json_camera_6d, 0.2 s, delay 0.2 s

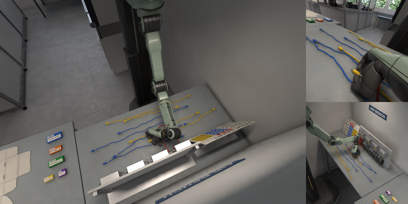R -19 295 1104, -26 72 65, -66 -62 43, 9, tips 22 37 128, 24 76 130, 8 53 89, -13 48 79. Base. Camera 1968, -1 -48 -87
{"arm": {"position": [-0.019, 0.295, 1.104], "rotation": [-0.708, 0.314, -0.632, -0.656, -0.623, 0.426], "gripper": 0.009, "thumb": [0.022, 0.037, 0.128], "index": [0.024, 0.076, 0.130], "middle": [0.008, 0.053, 0.089], "ring": [-0.013, 0.048, 0.079]}, "base": [0.000, 0.000, 0.000]}

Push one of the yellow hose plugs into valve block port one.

{"arm": {"position": [-0.020, 0.297, 1.106], "rotation": [-0.709, 0.315, -0.631, -0.657, -0.619, 0.429], "gripper": 0.003, "thumb": [0.022, 0.041, 0.128], "index": [0.024, 0.072, 0.130], "middle": [0.008, 0.053, 0.089], "ring": [-0.013, 0.048, 0.079]}, "base": [0.000, 0.000, 0.000]}
